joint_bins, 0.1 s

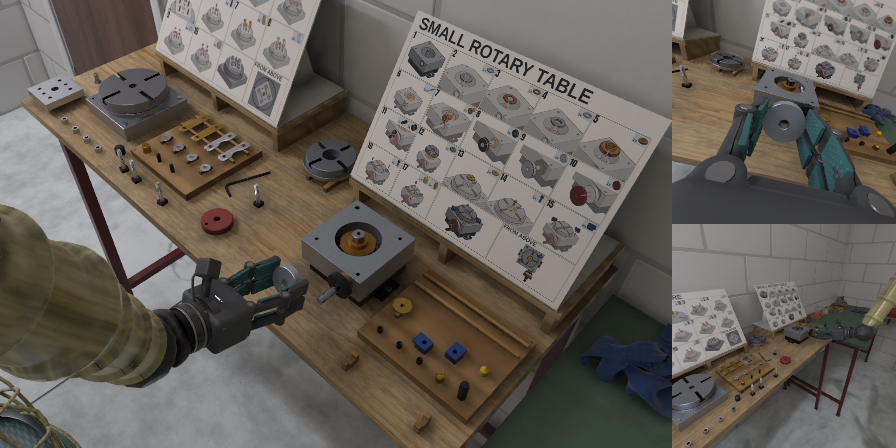R joints 162 56 -37 138 -41 59 152, 554 -523 953, 95 -7 -31, -8 -100 -1, 49. Torso joints 656. Base. Camera 180 -946 1650, 53 45 -71, 65 -76 0

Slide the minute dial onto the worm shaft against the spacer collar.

119 133 128 123 115 144 131 91 127 128 128 128
